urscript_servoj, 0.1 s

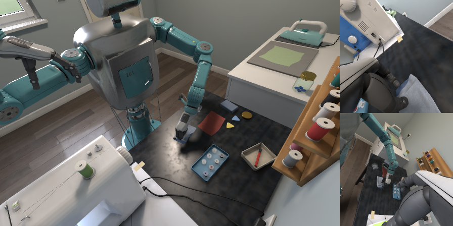R joints 86 75 -11 109 127 -115 -6, 310 -360 452, 0 0 -100, 50 87 0, 96, tips 15 -12 123, 21 106 124, 4 106 125. L joints 82 17 -94 80 86 -42 -20, 508 -41 30, 0 0 -100, -19 98 0, 15, tips 15 -26 124, 15 -68 125, 6 -43 73. Torso joints 241. Camera 841 -398 693, -53 46 -71, 72 69 -9
servoj([1.5065, 1.3101, -0.1849, 1.8977, 2.2138, -2.0125, -0.1010]) # right
rq_move(0) # right
set_thumb([0.015, -0.012, 0.123]) # right
set_index([0.021, 0.106, 0.124]) # right
set_middle([0.004, 0.106, 0.125]) # right
servoj([1.4322, 0.2913, -1.6443, 1.3980, 1.4976, -0.7383, -0.3462]) # left
rq_move(216) # left
set_thumb([0.015, -0.026, 0.124]) # left
set_index([0.015, -0.068, 0.125]) # left
set_middle([0.006, -0.043, 0.073]) # left
set_torso([0.241])

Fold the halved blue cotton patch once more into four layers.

servoj([1.4281, 0.2827, -1.6378, 1.3873, 1.5182, -0.7490, -0.3874]) # left
rq_move(226) # left
set_thumb([0.015, -0.029, 0.124]) # left
set_index([0.015, -0.065, 0.125]) # left
set_middle([0.006, -0.043, 0.074]) # left
